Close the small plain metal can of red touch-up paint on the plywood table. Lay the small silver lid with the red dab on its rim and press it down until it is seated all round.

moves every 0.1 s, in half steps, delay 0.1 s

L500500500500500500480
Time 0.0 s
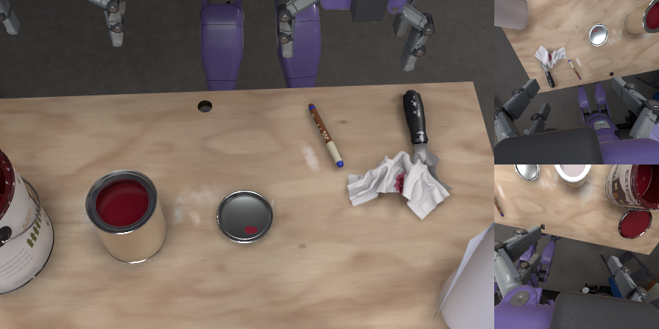C560 R445656397500600500400500496128e387617454 L536644377500600500400500496128e607622399

L498504499
L496508499e503496503
L493518497e505488509
L489528496e501496503
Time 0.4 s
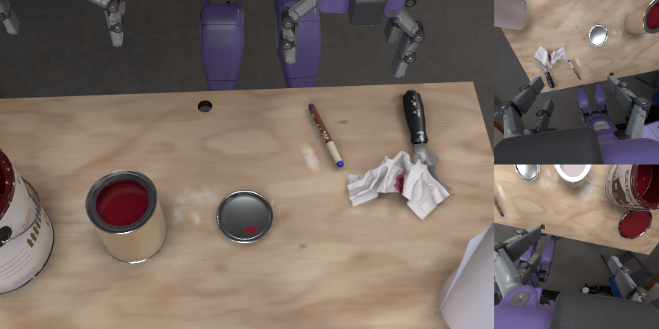C560 R445656397500600500400500496128e387617454 L535645377500600500400500496115e607622399

L482538491e499504497
L477548487e495502496
L475554486e492506493
L474558485e490516487
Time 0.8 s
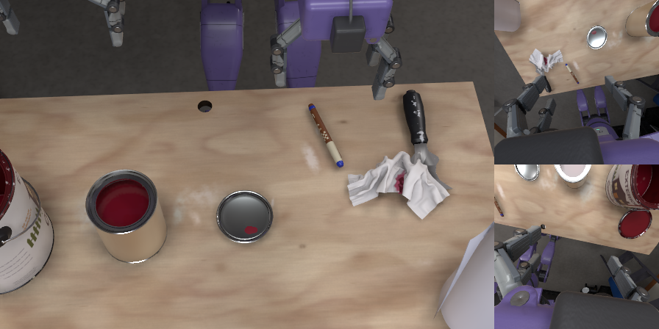C560 R445656397500600500400500496128e387617454 L531655374500600500400500496108e607621399

L472564485e490526483
L469570486e482526480
L465574486
L464576483
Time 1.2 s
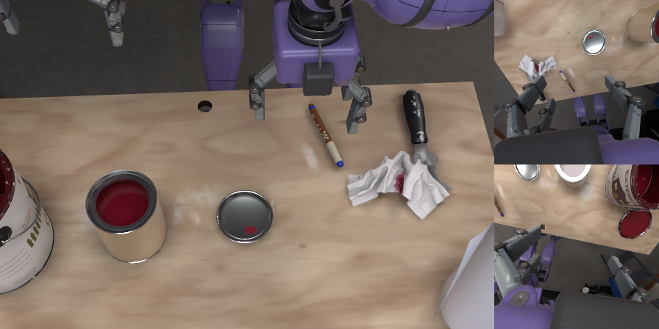C560 R445656397500600500400500496128e387617454 L524670371500600500400500496108e604626395

L467576480
L468576479
L469574479
L471572482
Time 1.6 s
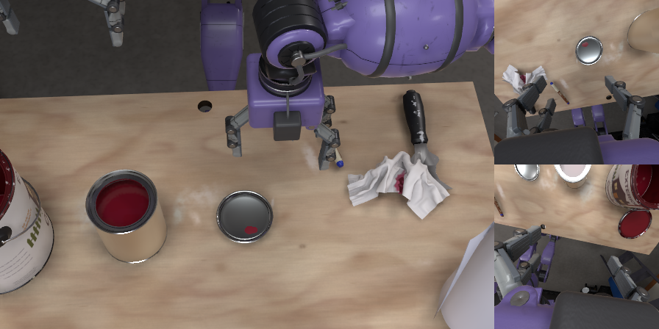C560 R445656397500600500400500496128e387617454 L516688367500600501400500496108e598634389

L470568484
L468564483e474530485
L470558484
L474552485e473538487
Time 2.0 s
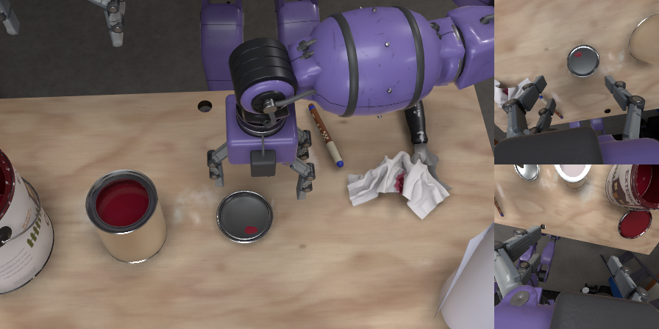C560 R445656397500600500400500496128e387617454 L509703363500600501400500496108e591642385

L479546487
L485542490
L490532494
L493520497
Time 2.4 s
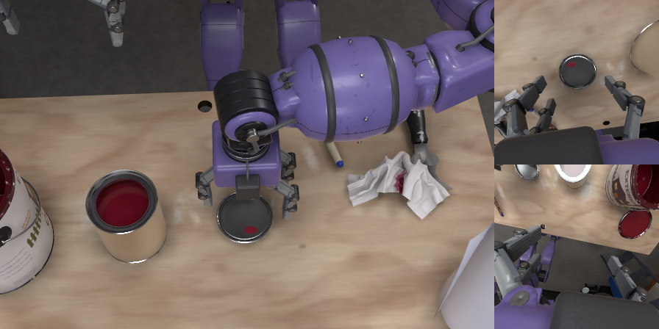C560 R445656397500600500400500496128e387617454 L505713360500600500400500496108e587650383

L496510499
hold
hold
L500500500
L500504500
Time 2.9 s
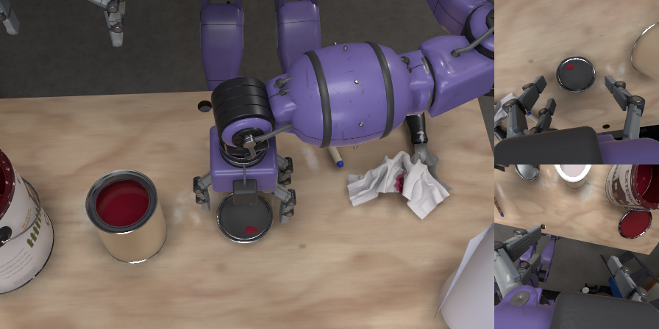C560 R445656397500600500400500496128e387617454 L504715360500600500400500496108e586651383

L500510500
L498516499
L498520499
L499522497
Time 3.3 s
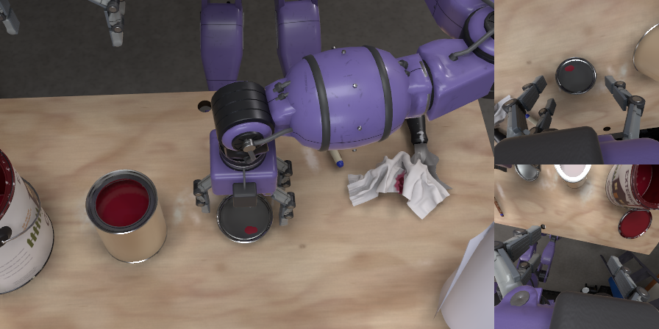C560 R445656397500600500400500496128e387617454 L504717360500600500400500496108e585653383

L499522497
L499522497
L499522497
L501518498
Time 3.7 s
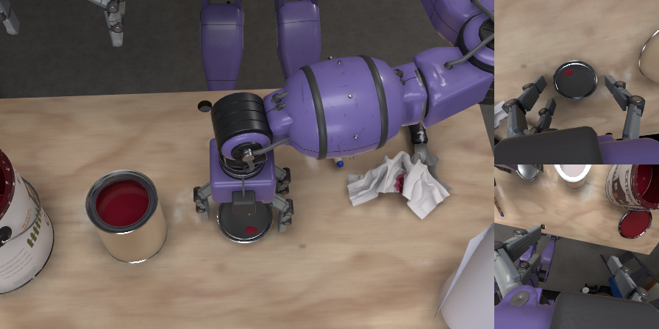C560 R445656397500600500400500496128e387617454 L504723359500600500400500496108e585656382

L503512499
L502506501
hold
hold
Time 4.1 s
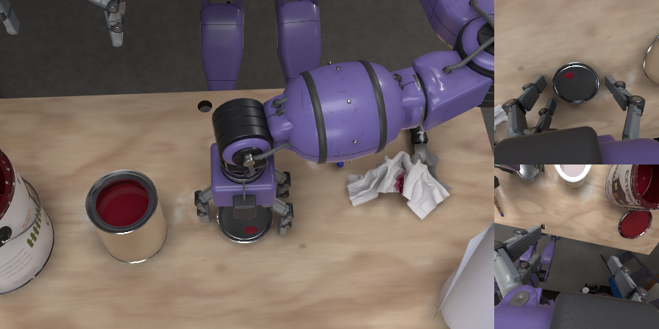C560 R445656397500600500400500496128e387617454 L504725359500600500400500496108e585657382

L500500500500500500479
hold
hold
hold
hold
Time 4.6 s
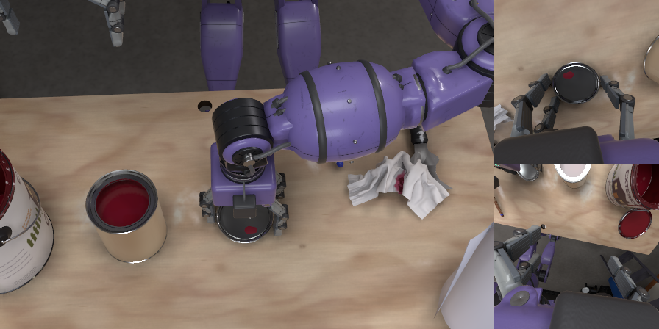C560 R445656397500600500400500496128e387617454 L504725359500600500400500496089e585657382

hold
hold
L500500500500500500497
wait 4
L500500500500500500497
hold
hold
L500496500
L500490500
L498482499
L498472499
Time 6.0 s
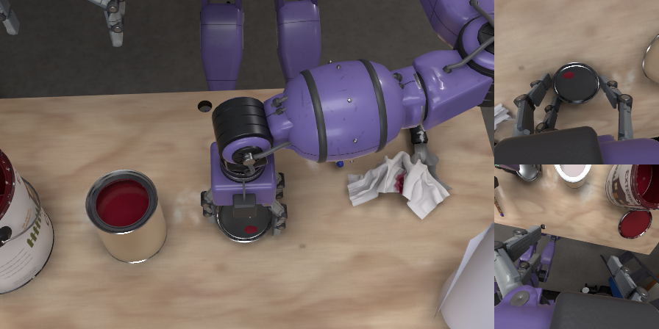C560 R445656397500600500400500496128e387617454 L504724359500600500400500496089e585657382

L498464499
L498458499
L496452499e498486499
L496446500e490496498
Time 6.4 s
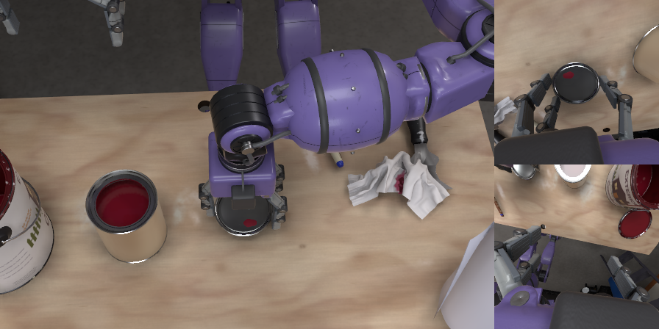C560 R445656397500600500400500496128e387617454 L504716359500600500400500496089e585653382

L492442499e488498497
L489438496e484500496
L486438499e474500494
L477434499e468496494
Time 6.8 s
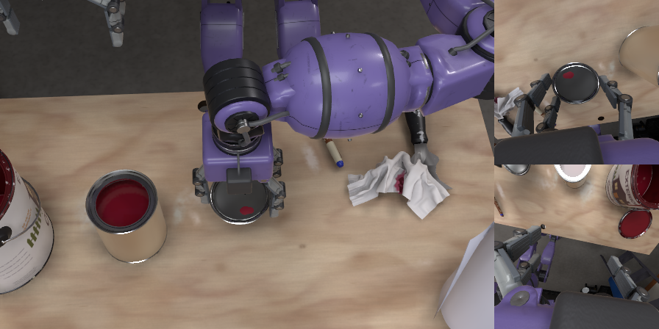C560 R445656397500600500400500496128e387617454 L502703359500600500400500496089e583653382

L468438498e452502492
L462444493e439510491
L448452490e426514492
L440466489e416518495
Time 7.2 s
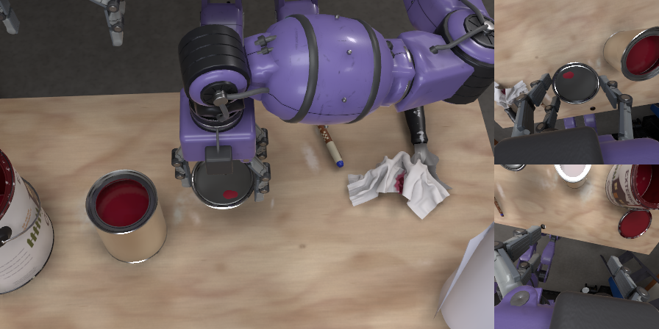C560 R445656397500600500400500496128e387617454 L495689358500600500400500496089e573653380

L436482488e416520499
L446496489e435514502
L472502495
hold
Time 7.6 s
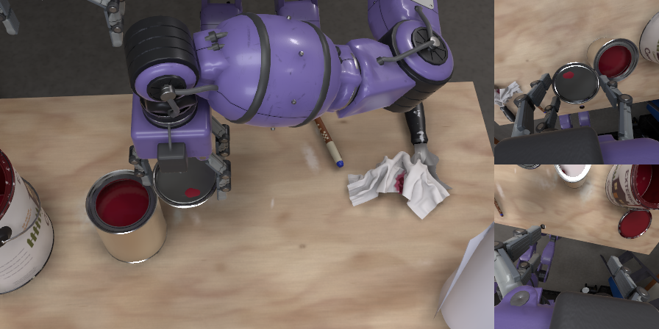C560 R445656397500600500400500496128e388617454 L483684356500600501400500496089e556657380

hold
hold
L494502500
L487504501e491494501
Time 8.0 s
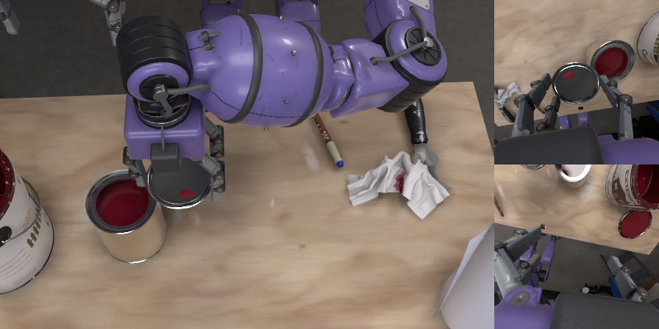C560 R445656397500600500400500496128e387617454 L482684355500600500400500496089e555656380

L478504500e484496502
L470504499e471502503
L462506498e457512507
L458508496e454510508
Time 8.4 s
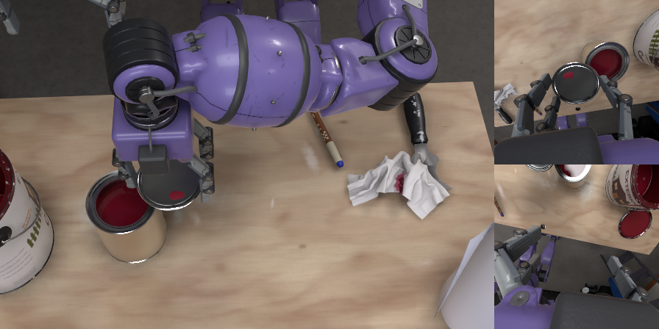C560 R445656397500600500400500496128e387617454 L477685355500600500400500496089e551656380

L458512496e456508508
L459514495e455510510
L461514495e459514512
L463516496e463510511
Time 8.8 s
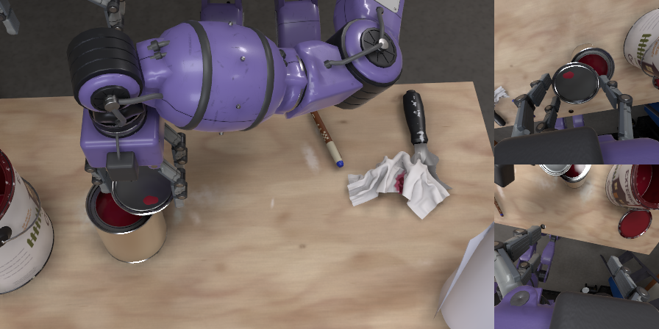C560 R445656397500600500400500496128e387617454 L469687354500600501400500496089e540658382

L468520498
L475520499
L484518498
L492512499
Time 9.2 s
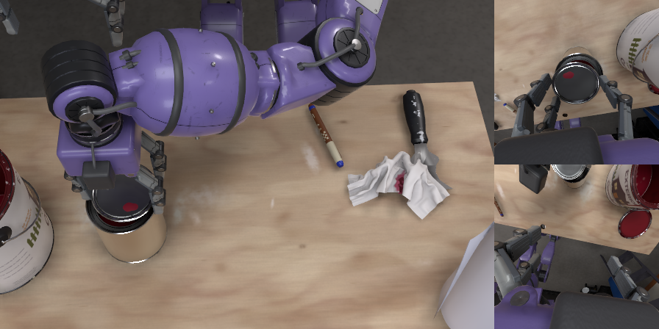C560 R445656397500600500400500496128e387617454 L461691354500600501400500496089e533660385

L498506499
hold
hold
L499500497
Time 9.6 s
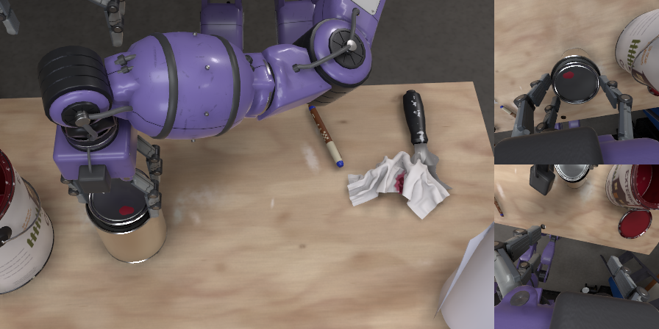C560 R445656397500600500400500496128e387617454 L460693354500600500400500496089e532661385

L499502497e501492498
L499506497e508486497
L500506496e503488497
L499504497
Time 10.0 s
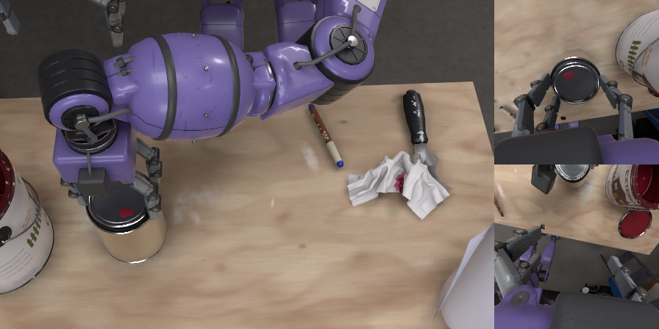C560 R445656397500600500400500496128e387617454 L459694353500600500400500496089e533659385

L499504502
L499504502
hold
hold
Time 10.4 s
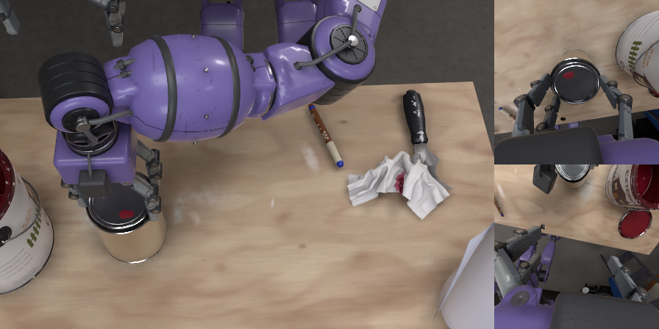C560 R445656397500600500400500496128e387617454 L459695353500600500400500496089e533659384

hold
L500500500500500500519
hold
hold
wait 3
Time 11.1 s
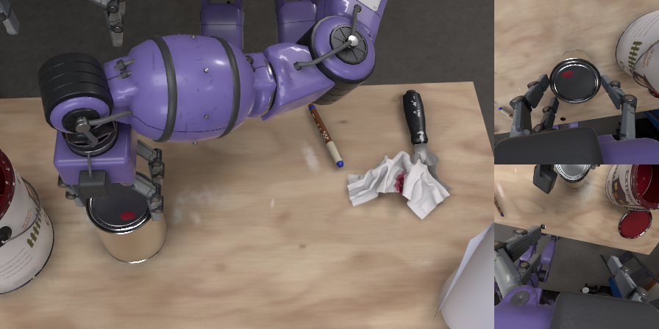C560 R445656397500600500400500496128e387617454 L459695353500600500400500496104e533659384

hold
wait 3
L500494500
L502490501e503484497
L502486501e501486498
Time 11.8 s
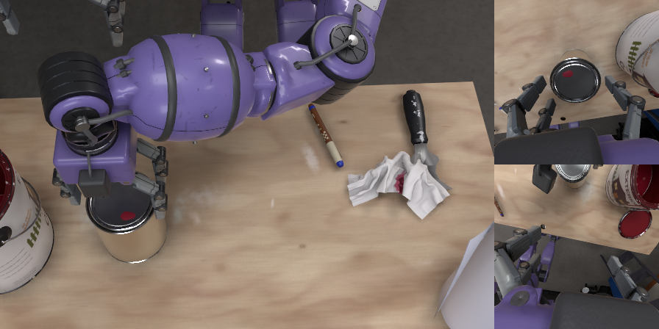C560 R445656397500600500400500496128e387617454 L459694353500600500400500496109e533659384

L503484499e496494500
L503486499
L503490499
L503494499
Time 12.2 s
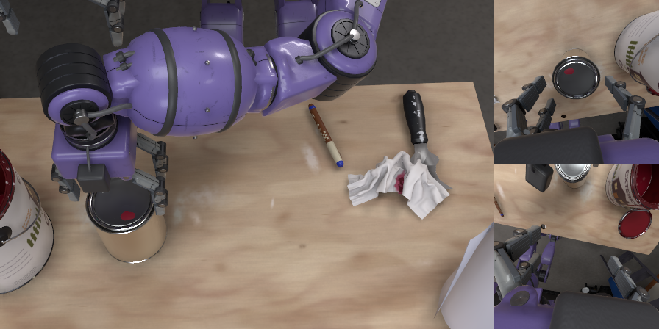C560 R445656397500600500400500496128e387617454 L460691353500600500400500496109e533657384

hold
L500500500
L500500500500500500460
L500500500500500500460
L500500500500500500460
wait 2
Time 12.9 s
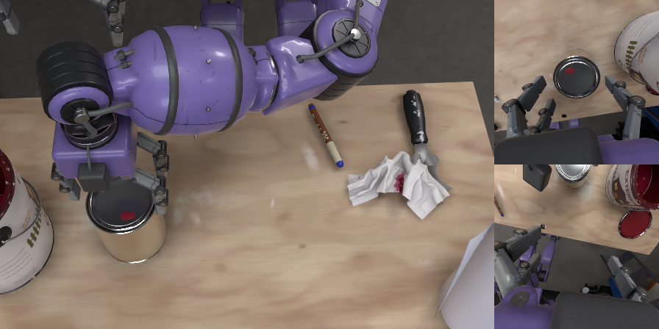C560 R445656397500600500400500496128e387617454 L460690353500600500400500496109e533656384

L500500500500500500460
L500500500500500500460
L500500500500500500460
L500500500500500500460
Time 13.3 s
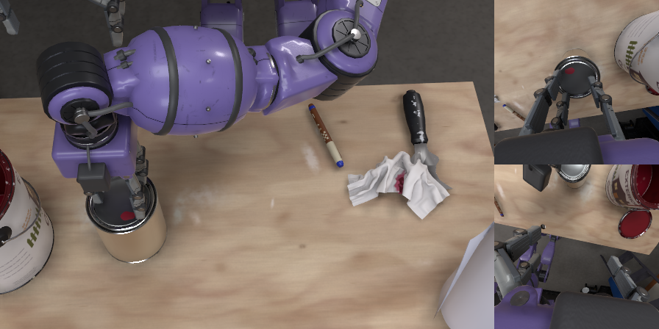C560 R445656397500600500400500496128e387617454 L460690353500600500400500496043e533656384

L500500500500500500463
hold
hold
hold
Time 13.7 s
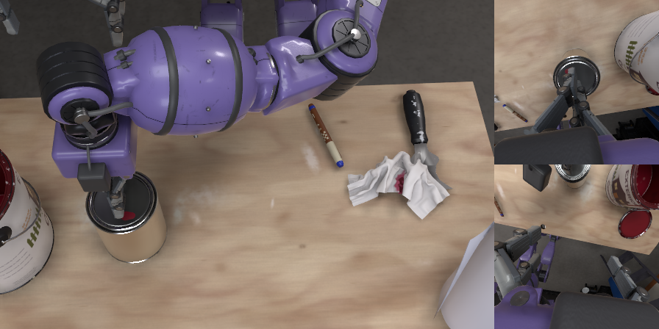C560 R445656397500600500400500496128e387617454 L460690353500600500400500496000e533656384

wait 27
L500506500
L500512500e505498498
L500514500e503496497
L500510500e503494497
L500508500e503492497
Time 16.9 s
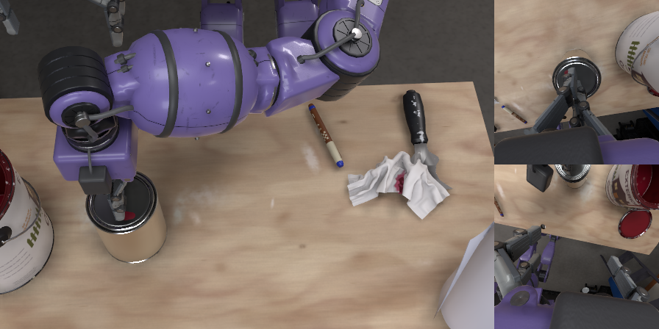C560 R445656397500600500400500496128e387617454 L460692353500600500400500496000e534656384

L500506500e505492498
L500508500
L500510500
L502512501
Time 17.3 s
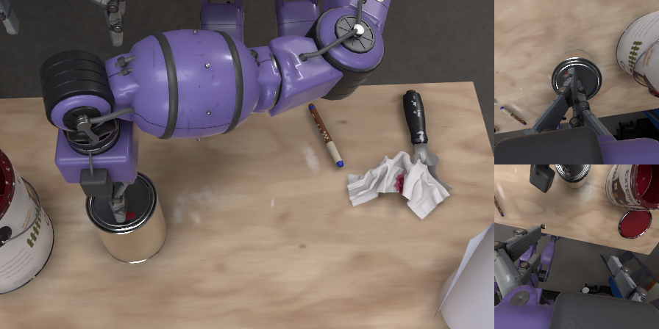C560 R445656397500600500400500496128e387617454 L460694353500600500400500496000e535655384

L502510501e503498497
L503512499e503496497
L501514498e503502499
L501518498
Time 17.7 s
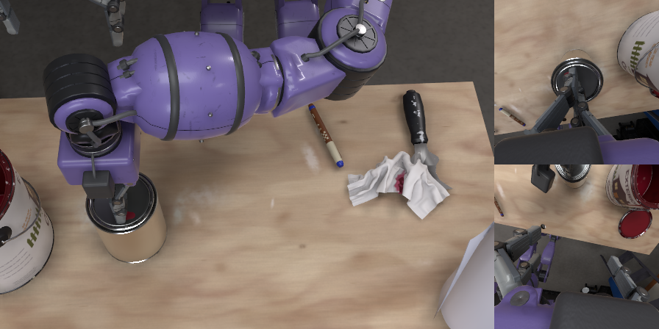C560 R445656397500600500400500496128e387617454 L460695353500600500400500496000e536655383

L501516498
L501516498
L501516498
hold
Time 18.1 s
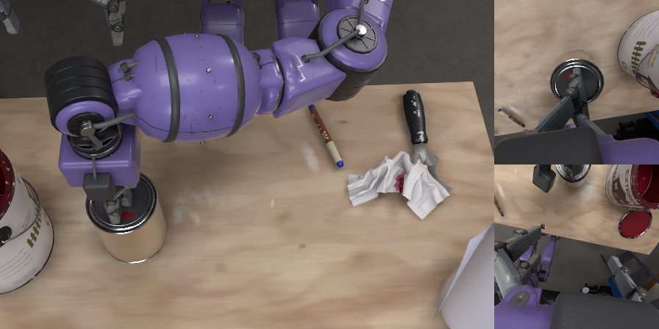C560 R445656397500600500400500496128e387617454 L460697353500600500400500496000e536655383

hold
hold
L497504497
L497496497e493504502
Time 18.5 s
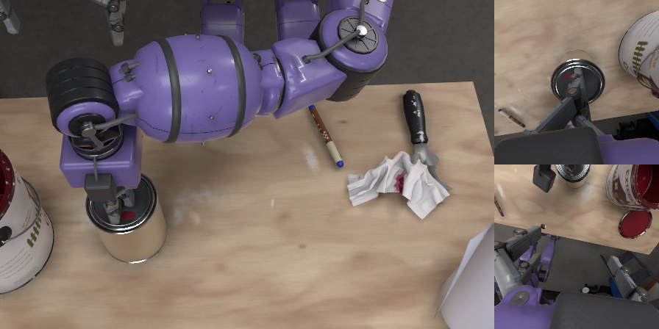C560 R445656397500600500400500496128e387617454 L461697353500600500400500496000e536655383

L497486497e490504503
L498478499e490498503
L499476502e488496502
L497478501e492498503
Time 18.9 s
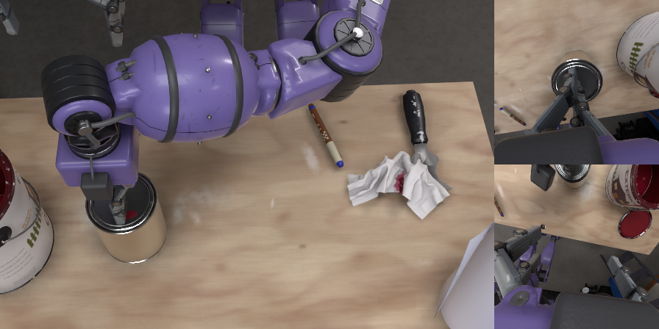C560 R445656397500600500400500496128e387617454 L460694352500600500400500496000e535656384

L496486500e486502503
L494492500500500500540e488502504
L496498500500500500540e490504503
L497500501498500499540e493504502
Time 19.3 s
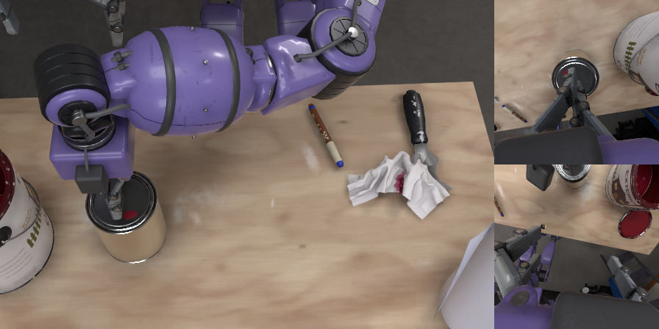C560 R445656397500600500400500496128e387617454 L459691352500600500400500496000e533656385

L500500500500500500540
L500500500500500500540
L500500500500500500523
hold
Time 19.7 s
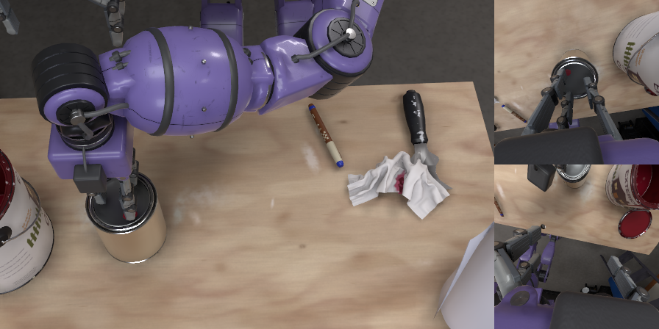C560 R445656397500600500400500496128e387617454 L459691352500600500400500496040e532656385

hold
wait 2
L502504501e505496498
L502508501e508494497
L502510501e508494497
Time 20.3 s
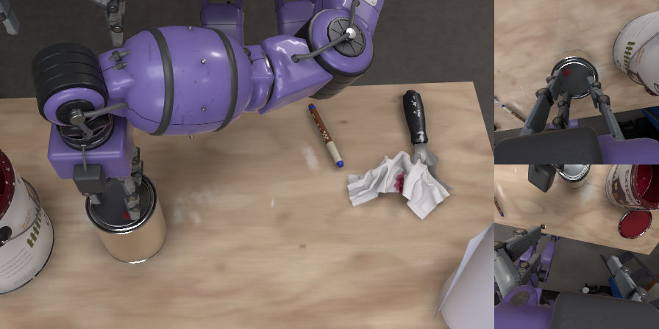C560 R445656397500600500400500496128e387617454 L459691353500600500400500496043e532656385

L502510501e503498497
L501510498e501502498
L500510500e501502498
L500514500
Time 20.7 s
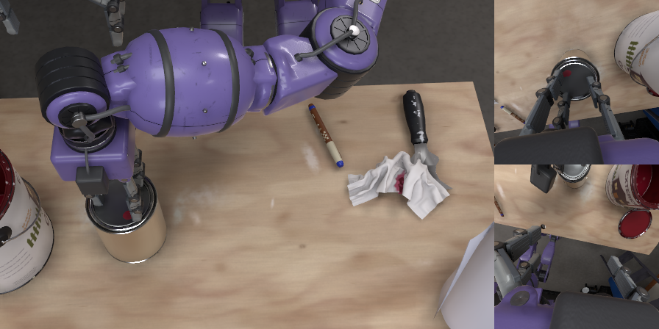C560 R445656397500600500400500496128e387617454 L459693353500600500400500496043e533655384

L498518499
L498522499
L498526499e508506497
L498528499
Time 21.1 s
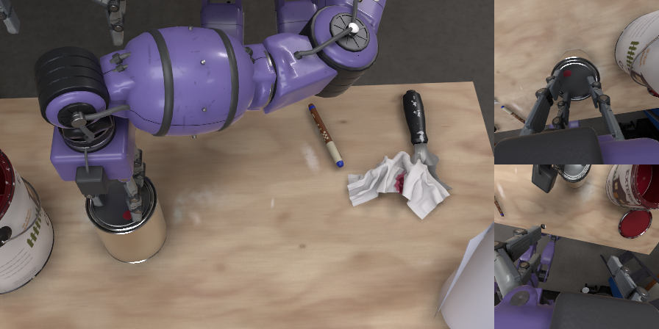C560 R445656397500600500400500496128e387617454 L459693353501600500400501496043e533655384

L496528499
L494530498
L494532498
hold
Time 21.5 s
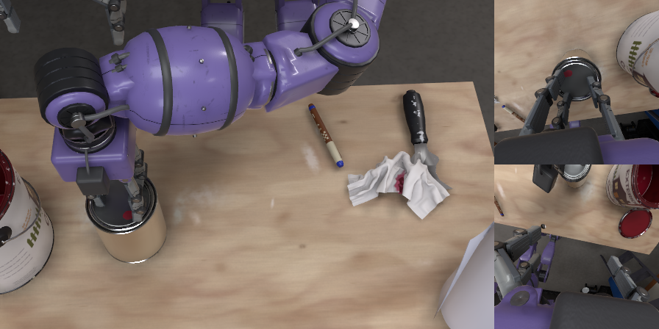C560 R446655397500600500400500496128e387617454 L460693353502600500400502496044e533654384

hold
hold
L490532498
L490534498e515512495
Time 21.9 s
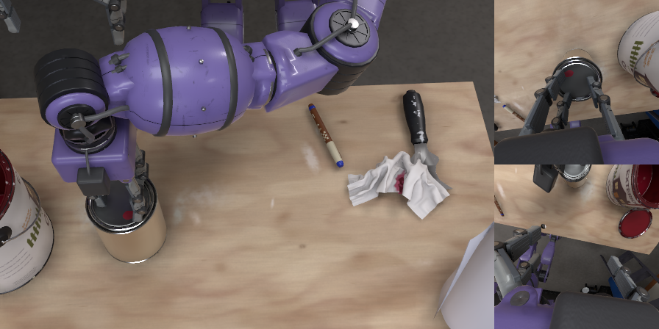C560 R446655397500600500400500496128e387617454 L460694353502600500400502496044e533654384

L490536498500500504497
L490538498
L490540498
L490542498
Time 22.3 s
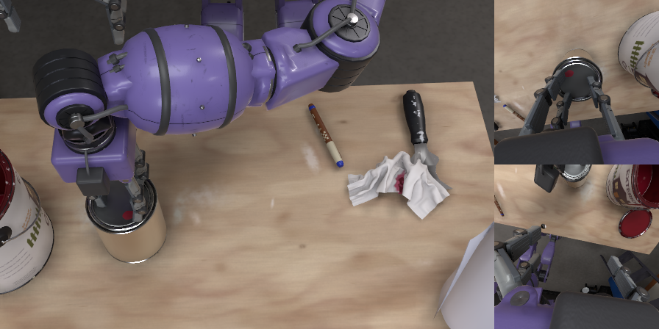C560 R446655397500600500400500496128e387617454 L460694353503600500400503496044e533652384

L490544498
L490546498
hold
hold
hold
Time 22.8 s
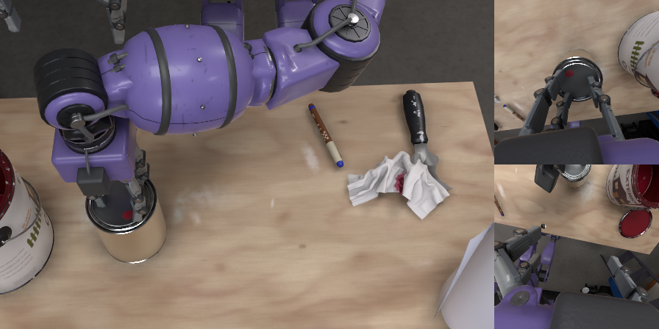C560 R446655397500600500400500496128e387617454 L460694353503600500400503496044e533652384

L490542498
L490538498
L492530499
L492522499e510526497
L492512499e503526499
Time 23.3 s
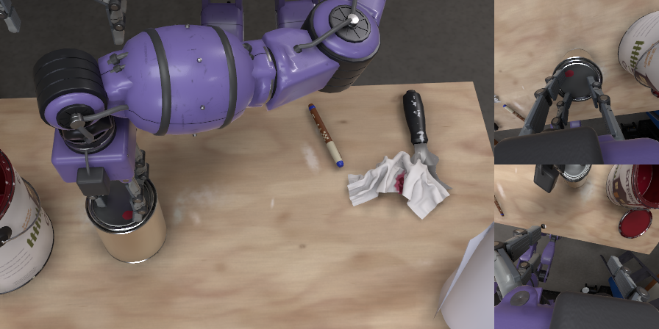C560 R446655397500600500400500496128e387617454 L460694353503600500400503496043e533652384

L490502498e504518501
L493496497e502512501
L496494499e506508500
L500496500e504506500
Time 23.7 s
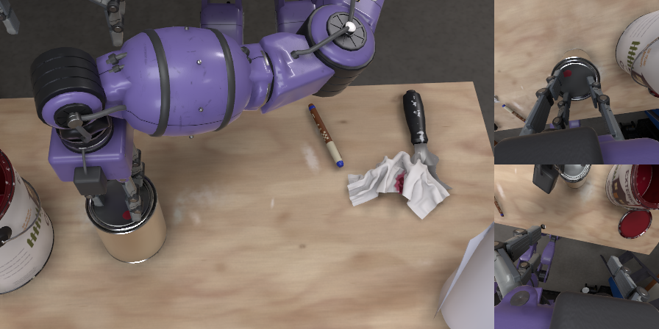C560 R445656397500600500400500496128e387617454 L459693353502600500400502496042e532655385

Le504504500
hold
hold
hold
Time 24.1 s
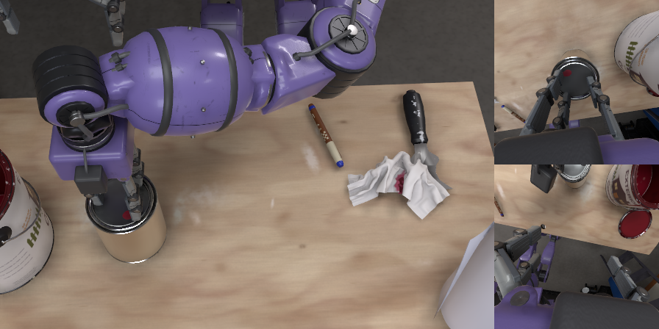C560 R445656397500600500400500496128e387617454 L459692353501600500400501496042e533655384

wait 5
L496502499
L494504500e492506503
L492502499e491510505
L494504500e492506503
